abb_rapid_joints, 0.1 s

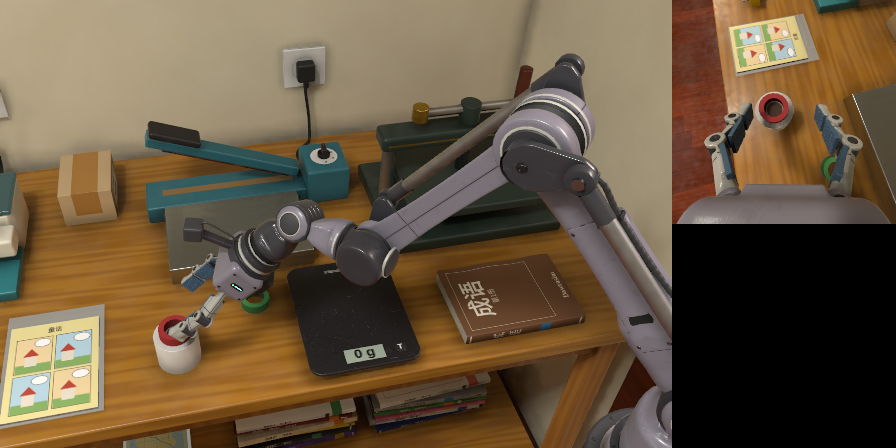R joints 1 45 144 27 54 139, 631 72 97, 60 36 -72, 51 -86 0, 82. Camera 113 537 861, 38 -64 -67, -85 -52 2
MoveAbsJ [1.4,45.0,144.2,27.3,53.9,138.9], vmax, fine, tool0;
g_MoveTo 81.6;

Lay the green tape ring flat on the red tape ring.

MoveAbsJ [6.7,44.3,147.5,29.8,54.6,135.6], vmax, fine, tool0;
